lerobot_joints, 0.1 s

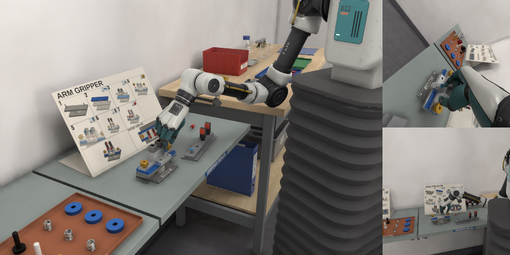R joints 4 17 107 22 -70 -33, 477 -307 100, 17 -26 -95, 85 53 0, 16, tips 15 25 125, 15 68 126, 7 44 74, -9 40 66, -21 39 59. Torso joints 457. Base. Camera 914 570 591, -47 -78 -41, -86 52 -1
{"j1.pos": 4.2, "j2.pos": 17.1, "j3.pos": 107.0, "j4.pos": 21.6, "j5.pos": -69.9, "j6.pos": -33.0, "grip.pos": 16, "thumb_x.pos": 15.1, "thumb_y.pos": 25.2, "thumb_z.pos": 124.6, "index_x.pos": 15.5, "index_y.pos": 67.8, "index_z.pos": 125.5, "middle_x.pos": 6.6, "middle_y.pos": 43.7, "middle_z.pos": 73.9, "ring_x.pos": -9.5, "ring_y.pos": 40.5, "ring_z.pos": 66.0, "little_x.pos": -21.4, "little_y.pos": 38.7, "little_z.pos": 59.5, "t1.pos": 456.5, "forward.pos": 0.0, "left.pos": 0.0, "turn_left.pos": 0.0}

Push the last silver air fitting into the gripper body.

{"j1.pos": 4.4, "j2.pos": 17.6, "j3.pos": 108.1, "j4.pos": 21.9, "j5.pos": -71.1, "j6.pos": -32.4, "grip.pos": 17, "thumb_x.pos": 15.2, "thumb_y.pos": 24.7, "thumb_z.pos": 124.6, "index_x.pos": 15.4, "index_y.pos": 68.1, "index_z.pos": 125.5, "middle_x.pos": 6.6, "middle_y.pos": 43.6, "middle_z.pos": 73.9, "ring_x.pos": -9.5, "ring_y.pos": 40.5, "ring_z.pos": 66.1, "little_x.pos": -21.2, "little_y.pos": 38.7, "little_z.pos": 59.5, "t1.pos": 456.5, "forward.pos": -0.1, "left.pos": 0.1, "turn_left.pos": 0.0}
